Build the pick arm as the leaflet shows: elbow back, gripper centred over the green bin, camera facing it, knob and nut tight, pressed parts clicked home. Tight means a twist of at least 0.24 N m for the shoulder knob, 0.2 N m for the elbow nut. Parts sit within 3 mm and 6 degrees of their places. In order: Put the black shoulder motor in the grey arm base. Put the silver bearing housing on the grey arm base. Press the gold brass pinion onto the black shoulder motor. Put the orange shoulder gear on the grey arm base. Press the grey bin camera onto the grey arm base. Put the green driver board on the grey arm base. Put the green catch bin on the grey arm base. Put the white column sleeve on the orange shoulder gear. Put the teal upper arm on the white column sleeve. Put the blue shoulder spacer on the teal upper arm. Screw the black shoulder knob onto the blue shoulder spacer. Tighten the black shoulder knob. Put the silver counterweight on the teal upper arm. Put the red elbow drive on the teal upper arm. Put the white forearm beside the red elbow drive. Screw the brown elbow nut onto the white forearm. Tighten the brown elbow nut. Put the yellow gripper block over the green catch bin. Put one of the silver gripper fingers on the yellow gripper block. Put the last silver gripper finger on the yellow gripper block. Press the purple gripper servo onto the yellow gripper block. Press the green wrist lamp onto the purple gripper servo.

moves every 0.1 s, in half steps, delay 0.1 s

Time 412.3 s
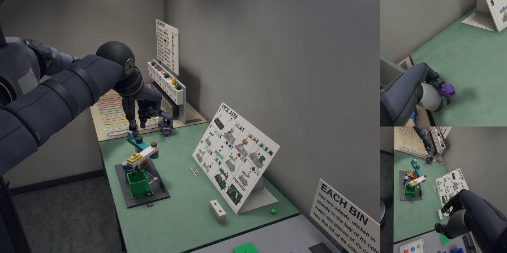C528 R470587410500600500528500596015t515526625i515568625m507544574r490540566l478539560e425558322 L471694597503598479402499482007t515470624i516440626m507456568r490460560l479461554e389602574

L498446492500502500500
L495424470500506500500m500500497r500499498l500499498
L491418447500508500500e463422535
L489426429500512500500t502487496m500499498r499499498l500499499e465428527
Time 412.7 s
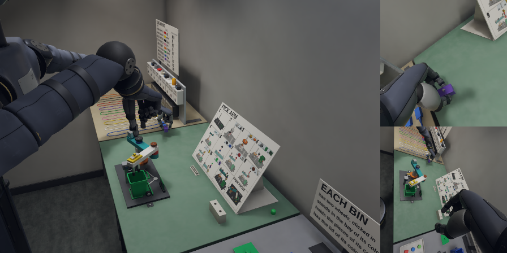C528 R470587410500600500528500596015t515526625i515568625m507544574r490540566l478539560e425558322 L471682593503598479401500485007t515470624i516441626m507456565r490459557l479459552e382589581

L488438416498516500500e469444518
L487448409498518500500e474456512
L485454403498518500500
L482460397500518500500
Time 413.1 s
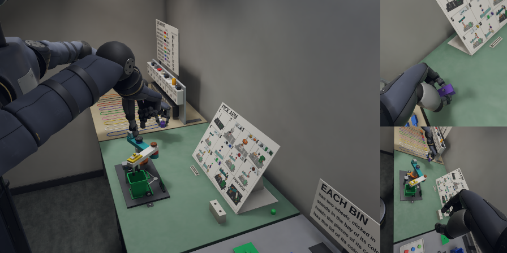C528 R470587410500600500528500596015t515526625i515568625m507544574r490540566l478539560e425558322 L468669574501598479400500497007t516470624i516441626m507455563r490458556l478459551e376578584

L479464394500518500500
L481468394499518502500
L485468393499518502500
L487466394500518500500
